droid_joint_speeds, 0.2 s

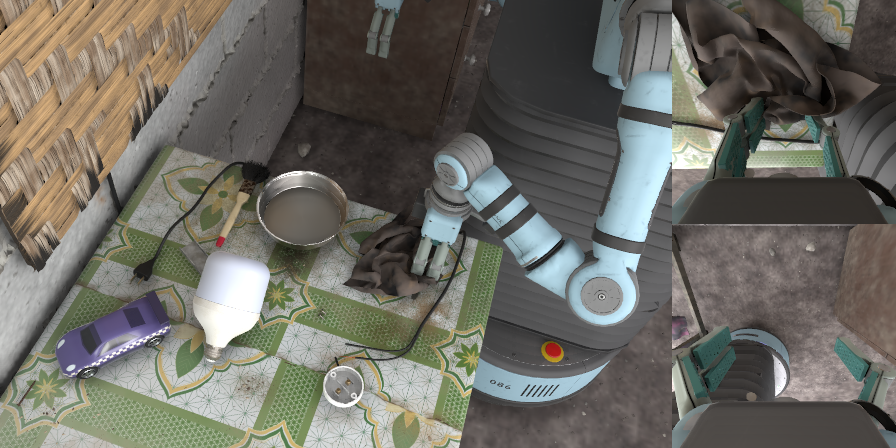R joints 31 0 74 0 -106 0, 454 -213 -11, 0 0 -100, 0 -100 0, 120. L joints -14 40 132 41 -108 27, 232 308 19, 1 -1 -100, 0 -100 1, 55. Torso joints 169. Camera 244 949 949, 13 -56 -82, -95 -32 7

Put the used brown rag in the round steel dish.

[0.01, 0.01, -0.02, 0.01, 0.01, 0.00, 0.00, -0.16, 0.57, -0.19, 0.39, 0.53, 0.10, 0.54, 0.000]
